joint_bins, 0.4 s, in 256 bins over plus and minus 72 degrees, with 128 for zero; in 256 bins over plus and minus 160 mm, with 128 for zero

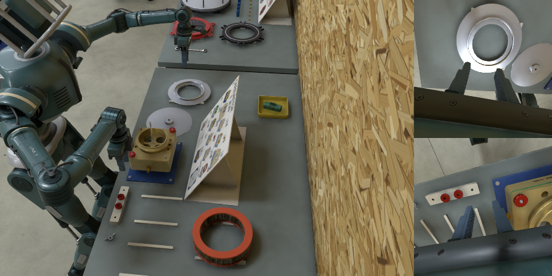R joints 84 49 -88 129 -95 91 79, 342 -160 953, 0 0 -100, 0 100 0, 33. L joints 56 69 -45 80 87 -100 8, 456 472 973, 0 -18 -98, 2 -98 18, 43. Torso joints 406. Base. Camera 769 -1126 2019, -10 72 -68, 99 12 -1

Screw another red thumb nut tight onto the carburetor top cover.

131 133 124 130 129 125 95 77 129 128 128 128 128 127 128 101 123 128 128 128
